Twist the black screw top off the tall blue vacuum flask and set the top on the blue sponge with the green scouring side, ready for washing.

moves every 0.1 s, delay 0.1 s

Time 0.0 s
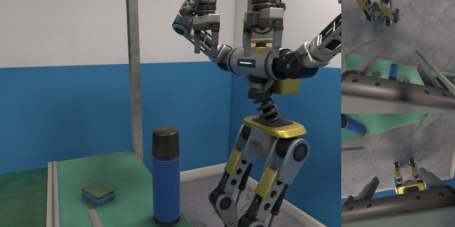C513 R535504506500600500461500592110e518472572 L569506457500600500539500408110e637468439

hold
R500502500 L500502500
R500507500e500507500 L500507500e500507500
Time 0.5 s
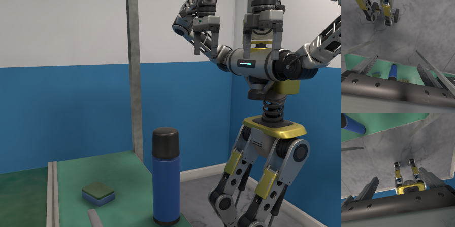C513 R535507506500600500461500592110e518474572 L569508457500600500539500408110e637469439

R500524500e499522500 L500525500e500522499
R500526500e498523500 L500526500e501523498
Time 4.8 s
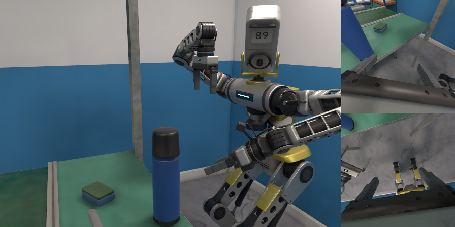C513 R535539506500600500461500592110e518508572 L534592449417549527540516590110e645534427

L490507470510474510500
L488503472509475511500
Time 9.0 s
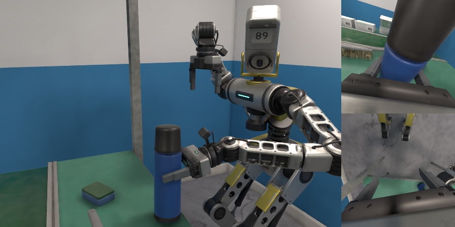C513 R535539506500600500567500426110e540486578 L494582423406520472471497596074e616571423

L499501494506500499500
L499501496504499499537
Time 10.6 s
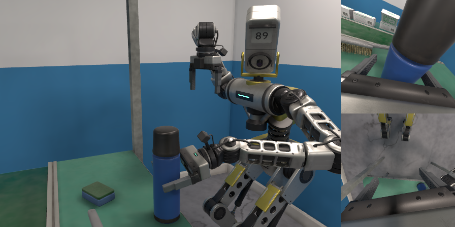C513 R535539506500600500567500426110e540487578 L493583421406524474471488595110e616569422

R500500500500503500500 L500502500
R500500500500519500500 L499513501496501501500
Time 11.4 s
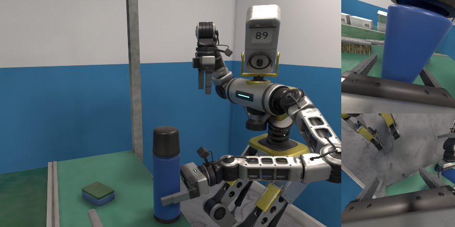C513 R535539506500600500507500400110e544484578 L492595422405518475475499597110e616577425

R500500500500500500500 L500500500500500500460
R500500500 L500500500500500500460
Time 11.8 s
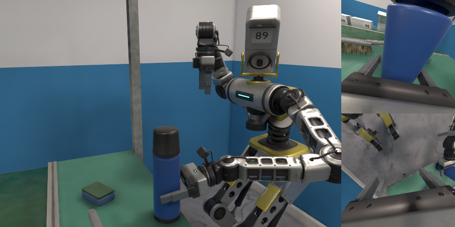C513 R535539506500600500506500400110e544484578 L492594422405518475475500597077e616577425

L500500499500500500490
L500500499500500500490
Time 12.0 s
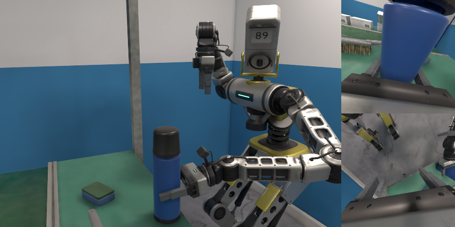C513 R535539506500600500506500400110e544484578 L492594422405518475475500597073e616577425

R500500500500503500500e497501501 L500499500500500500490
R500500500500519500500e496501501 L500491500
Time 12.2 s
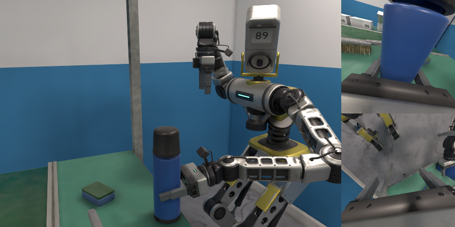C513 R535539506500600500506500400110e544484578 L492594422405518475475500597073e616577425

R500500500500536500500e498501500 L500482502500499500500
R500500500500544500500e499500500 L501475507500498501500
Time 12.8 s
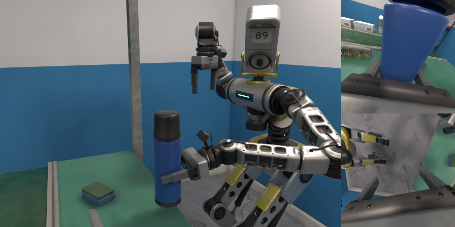C513 R535539506500600500428500430110e544485578 L493583426406518471471500596073e615573424

R500500500500510500500 L501496503
hold
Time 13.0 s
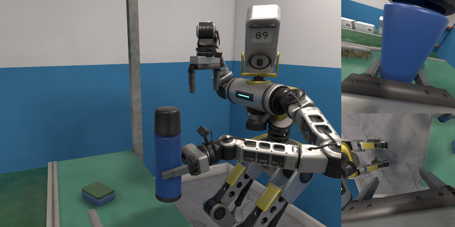C513 R535539506500600500418500442110e545484578 L493582428406518470469500595073e614573424

hold
R495500501500502500500 L503498515499497500500
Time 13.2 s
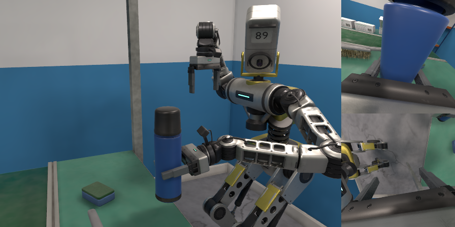C513 R535539506500600500418500443110e545484577 L493582428406518470470500595073e614573424

R489500501500504500500 L506497531499494500500
R485500501500505500500 L508498544500492500500
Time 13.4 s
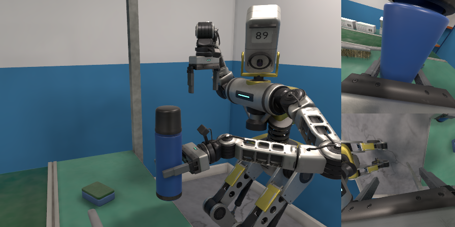C513 R533539506500600500417500444110e545484577 L494582432407518467467500594073e613574424

R484500501500505500500 L510500548500493500500
R483500501500506500500 L511503551500494500500
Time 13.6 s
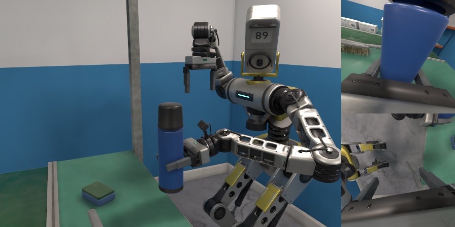C513 R530539506500600500415500448110e544484577 L496582441409518462461500592073e610577426

R482500501500507500500 L511506551500495500500
R481500501500507500500 L511510552
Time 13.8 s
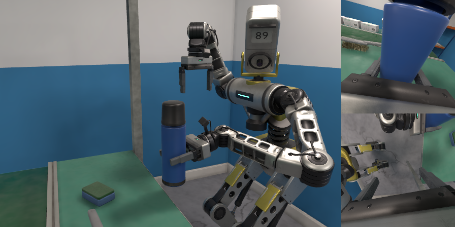C513 R526539506500600500412500452110e543485577 L498582452411518458458500591073e604582429

R481500501500507500500 L510512552
R482500501500507500500 L509513552500501500500
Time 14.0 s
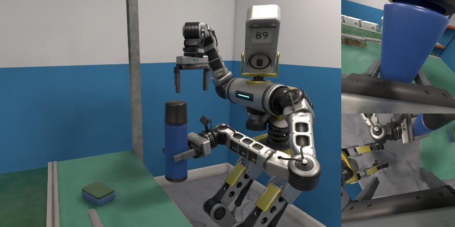C513 R522539507500600500410500456110e542486576 L501585463411518457456500590073e599587433

R483500500500506500500 L507513552500502500500
R485501500500506500500 L504513552500504500500
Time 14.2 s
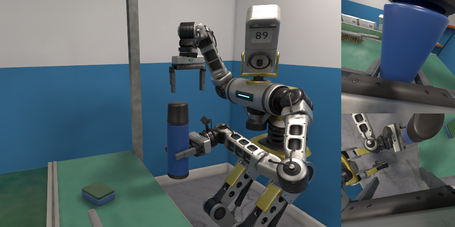C513 R519539507500600500408500460110e540487576 L502587471411518457457500590073e594593438

R485500501500506501500 L501512551500506500500
R486500501500505501500 L499509548501507500500
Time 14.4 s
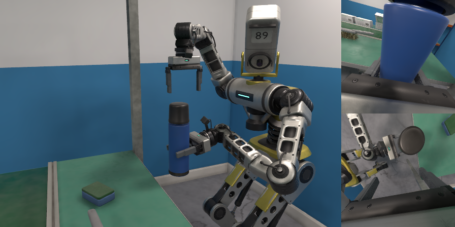C513 R515540507500600500406501465110e539488575 L503591485410518461460501592073e589597445

R487500500500505500500 L498507543501507500500
R488500500500505500500 L496504537500507500500
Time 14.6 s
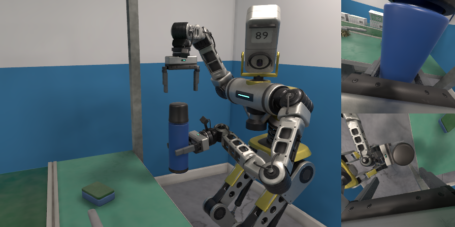C513 R512539507500600500405500468110e538489574 L503593495408518465465500594073e586601450

R490500501500504500500 L496501530500506500500
R494500501 L497499517
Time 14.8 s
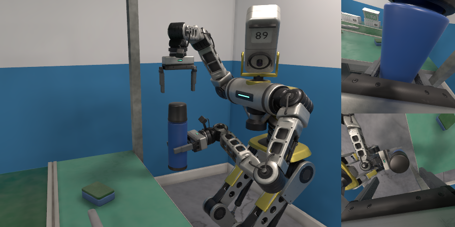C513 R509539507500600500404500472110e537490573 L502593502406518470469500595073e583602455

hold
hold
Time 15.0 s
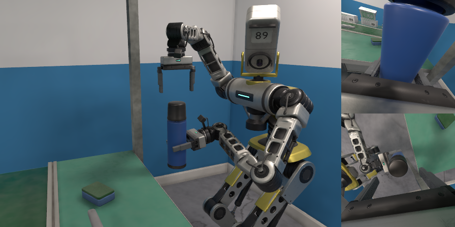C513 R508540507500600500404500473110e537490573 L501593505406518471471500596073e581603457

hold
R500516499499506500500
R500533499500512500500
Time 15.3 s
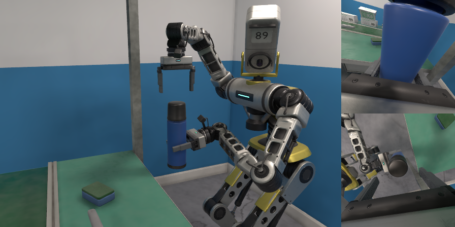C513 R508540507500600500404500473110e537490573 L501593505406518471471500596073e581603457

R500539499500514500500
R501536499500513500500
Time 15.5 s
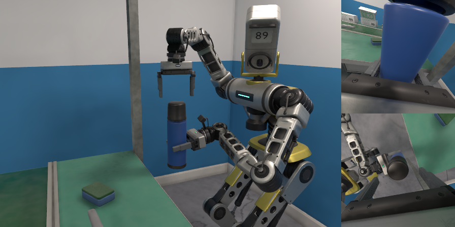C513 R508546507500600500402500481110e536490574 L501593505406518471471500596073e581603457

R501530500500511500500
R500523499500508500500
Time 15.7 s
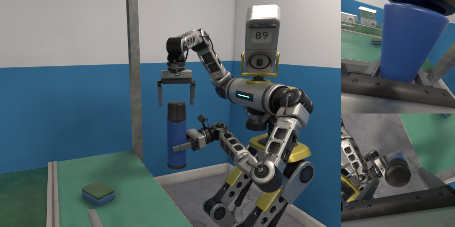C513 R508554507500600500400500491110e535491573 L502593505406518471471500596073e581603457

R500513499
R500504500500502500500
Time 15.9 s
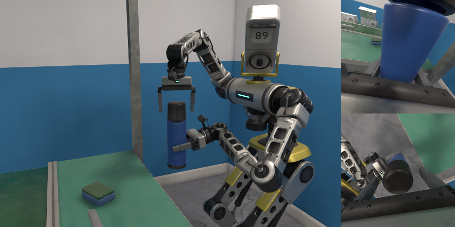C513 R508559507500600500400500496110e535491572 L501593505406518471471500596073e581603457

hold
R500499500500500500460
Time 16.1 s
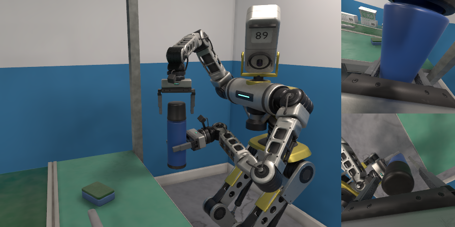C513 R508561506500600500400500499110e535492572 L501593505406518471471500596073e581603457

R501500500500499500460
R501500500500500500460
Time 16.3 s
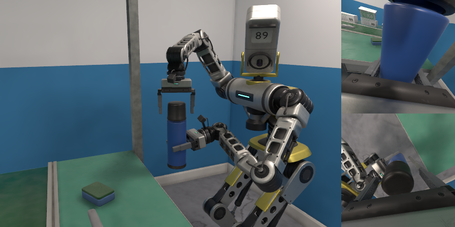C513 R508561506500600500400500499110e535492572 L501593505406518471471500596073e581603457

R500500500500500500460
R500499500500500500490
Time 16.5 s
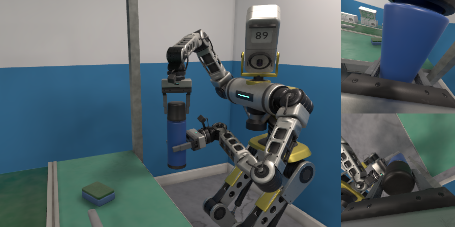C513 R509561506500600500400500499072e535492572 L501593505406518471471500596073e581603457

R500500500500500500490
R500500500500498500490
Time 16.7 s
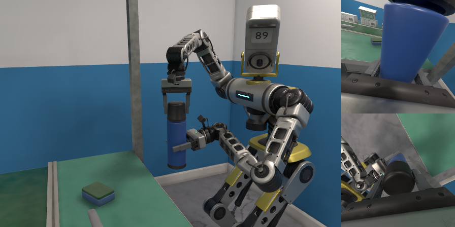C513 R508561506500600500400500499072e535492572 L501593505406518471471500596073e581603457

R500500500500489500500 L500500500500501500500
R500500501500476500500 L500500501500502501500
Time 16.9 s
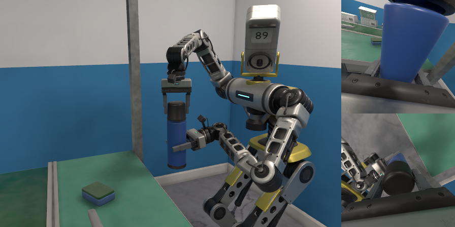C513 R508561506500600500400500498072e534492572 L501593505406518471470500595073e581603457

R500500501500457501500 L500500503500506501500
R500499501500444501500 L500500503500508500500
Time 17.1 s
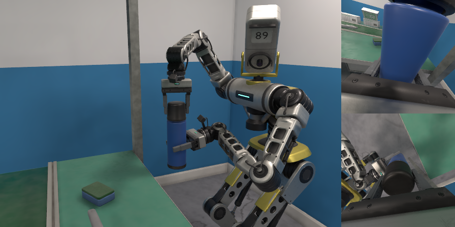C513 R508561506500600500401500486072e533492573 L501594504407518468468500595073e581603458

R499499500500440501500 L500500503500509500500
R499499500499442501500 L501500502500507500500
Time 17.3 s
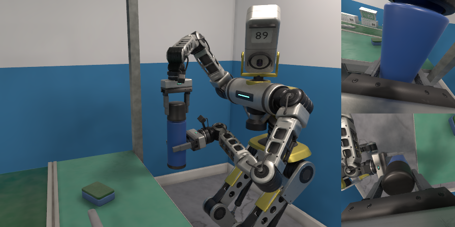C513 R509561507500600500414500449072e530494575 L501594505406517472472500596073e582603457

R499499499499444501500 L501500502500506500500
R499499499499444501500e489510504 L501500502500507500500
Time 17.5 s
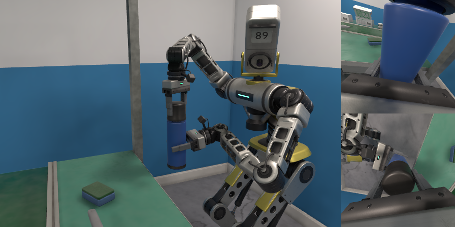C513 R509561507501600500435501424072e526497576 L501594505404517476476500597073e583602454

R499499499499443501500 L501500502500508500500
R499499499499443501500 L501499503500508500500
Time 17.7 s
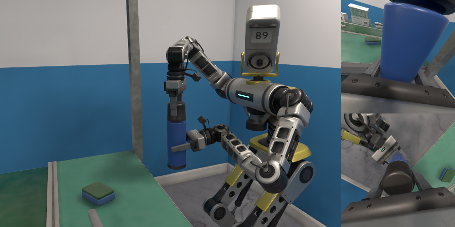C513 R509561507501600501470501404072e523500577 L501594506403518481480500598073e584601452

R498499499498444501500 L500500503500508500500
R499499499498444501500 L500500502500509501500
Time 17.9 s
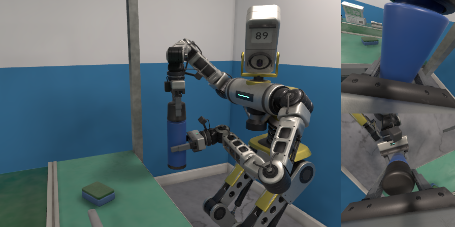C513 R509561507501600501522501403072e521502577 L501594506402518488488500599073e585599449

R499499499498444501500e492508504 L501499503500509501500
R499499499498444501500 L501499503500509500500
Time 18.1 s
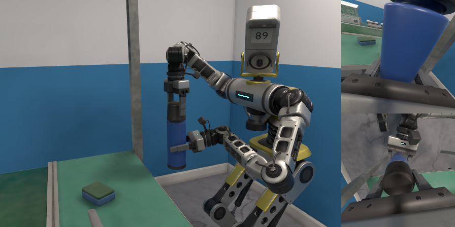C513 R509561507501600501559500420072e518505578 L501594506402518494494500600073e587598446

R499499499498444501500 L501500504500510500500
R500500498498443501500 L501500503500510500500
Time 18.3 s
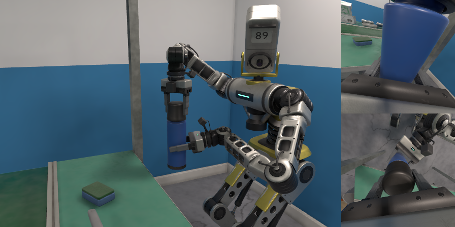C513 R509561507501600501581500442072e516507578 L501594507402518498498500600073e588596444

R500499498498443500500 L502500503500510500500
R500499498498444500500 L502499503500509500500
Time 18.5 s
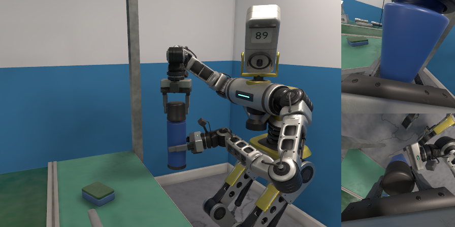C513 R508561507500600501598500479072e515510578 L501594507402518506506500600073e590594441

R500499498498444500500e495508501 L501499503500509500500
R500499498498444500500 L501499503500509501500
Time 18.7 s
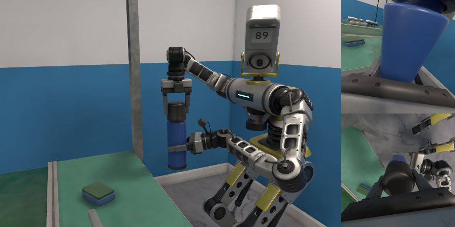C513 R508561507501600501598499521072e513512578 L501594508402518512513500599073e592592439

R500499498498443500500 L501499503500509501500
R500500499498443500500 L501500503500508501500
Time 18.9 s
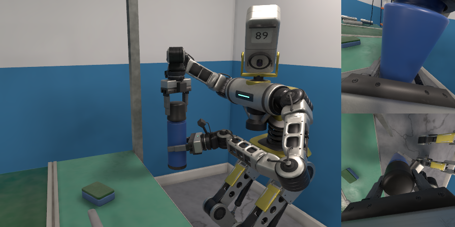C513 R508561507500600501575499566072e512514578 L502594508404518520521500598073e593590436

R500500499498444500500 L501500502500507501500
R501499499499444500500e497506500 L501499502500507501500
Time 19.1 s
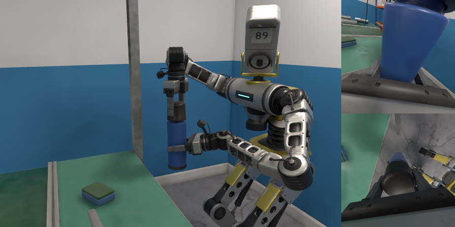C513 R508561507500600501542499591072e511516578 L502594509405518526526500596073e594588435

R500499499499443500500 L501499502500506501500
R500499499499443500500 L501499501500506501500
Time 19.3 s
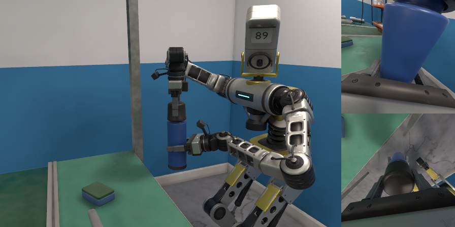C513 R508561507500600501512499599072e510518578 L502594509406518530530500595073e595586434

R500500499499444500500 L501500501500505501500
R500500499499444500500 L501500500500504501500
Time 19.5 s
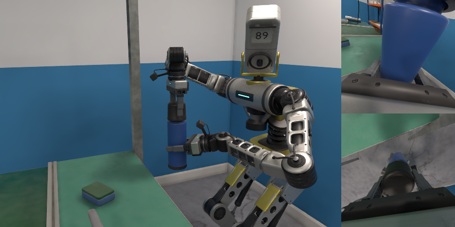C513 R508561507500600500471500596072e509520577 L502594510408518534534500594073e596585433

R500500500500443500500
R500499500500447500500 L500500500500501501500
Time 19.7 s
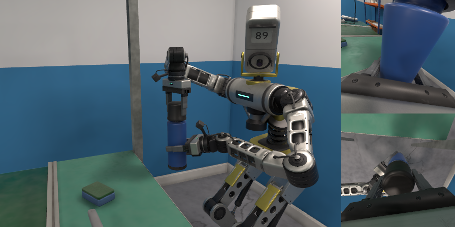C513 R508561506500600500435500576072e508522577 L502595510409518537538500593073e596584432

R500499500500467501500 L500501500
R500500500500488501500 L501503500
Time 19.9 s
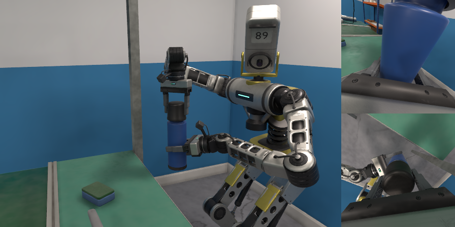C513 R508561506501600500406501535072e508524576 L502595510409518538539500592073e596584432

L501503500
R500500500500500500500 L500501500500500500500
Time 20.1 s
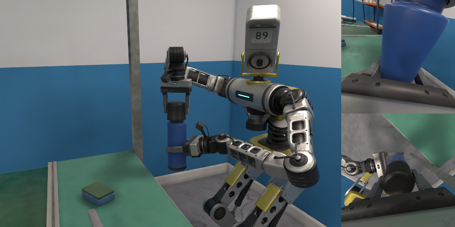C513 R508561506500600500403500525072e507524576 L502596510409517539539500592073e597585432

hold
L500499500
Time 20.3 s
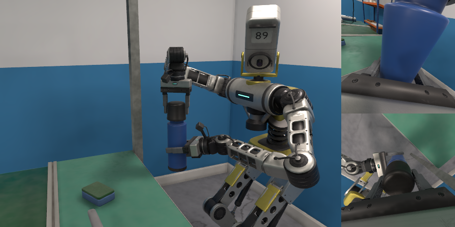C513 R508561506500600500403500525072e507524576 L502596510409518539539500592073e597585432

hold
L500496500
R500500500500500500538 L500494500
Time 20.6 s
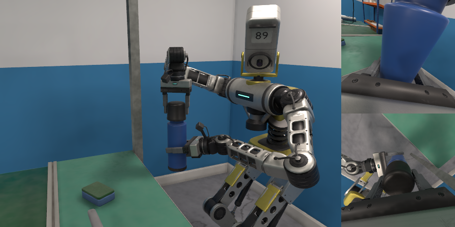C513 R508561506500600500403500525072e507524576 L502596510409518539539500592073e597585432

L500495500
hold
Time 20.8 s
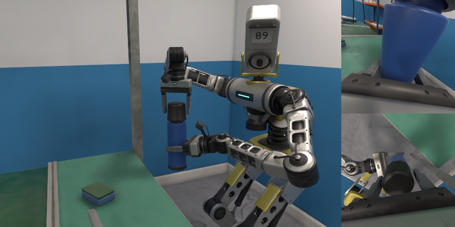C513 R508561506500600500403500525096e507524576 L502595510409518539539500592073e596584432

hold
R501496500500501500500
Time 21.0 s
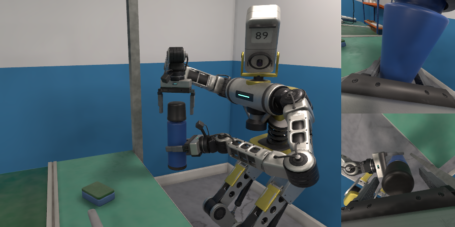C513 R508561506500600500403500525110e507524576 L502595510409518538539500592073e596584432

R500480500500508500500e506486499
R500463500500515500500 L501499498
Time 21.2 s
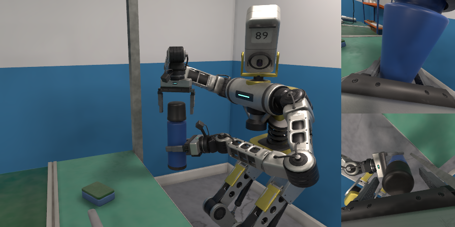C513 R508559506500600500404500526110e508524576 L502595510409518539539500592073e596584432

R501454501500518500500e516470495 L503498488500498500500
R501456501500517500500e519469495 L504497476500496500500
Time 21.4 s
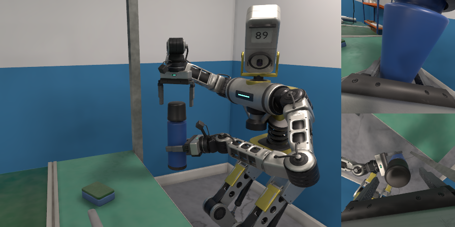C513 R508550506500600500408500538110e510519575 L502594509409517538539500592073e597584432

R501472500500511500500 L505495464500494500500
L505493456500493500500
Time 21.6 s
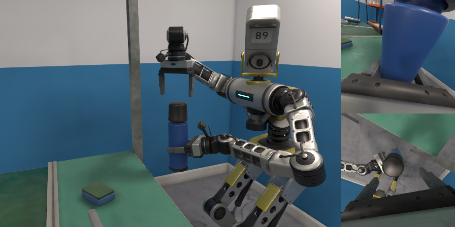C513 R509541507500600500413500549110e514513574 L503594503408517535536500593073e600582430

L503491452500492500500
L501488450500491500500
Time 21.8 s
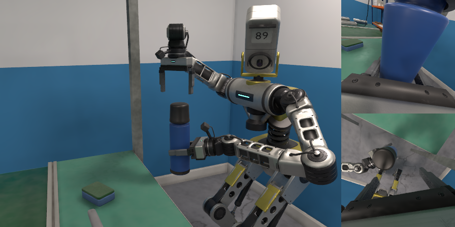C513 R509540506500600500414500551110e515511574 L504593496407518531532500595073e606579427

R500500500 L499486449500491500500
L496485448500491500500
